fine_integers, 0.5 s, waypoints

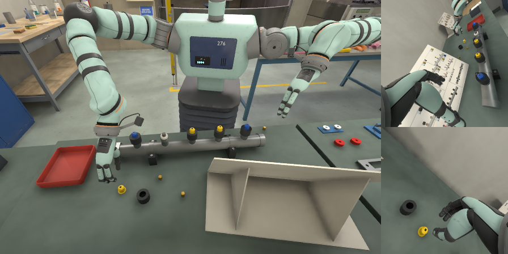R 610 -225 98, 1 0 -100, 100 4 1, 25, tips 13 21 104, 20 58 105, 5 59 105. L 368 262 231, 0 0 -100, -86 50 0, 81, tips 13 10 103, 20 -89 104, 5 -89 105. Base. Camera 860 45 528, -75 -13 -65, -18 98 0
60974,-22495,9760,21743,22620,147,2530,1284,2056,10433,2022,5828,10516,543,5865,10531,36834,26154,23052,-15672,27215,-11,8060,1271,1036,10330,1985,-8893,10431,535,-8949,10525,0,0,0

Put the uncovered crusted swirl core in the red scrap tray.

54589,-18782,18232,21780,22649,11,2547,1299,2036,10436,2018,5789,10512,539,5877,10525,36824,26149,23066,-15672,27210,-7,8060,1269,1030,10332,1992,-8898,10428,541,-8950,10525,4,-3,-2
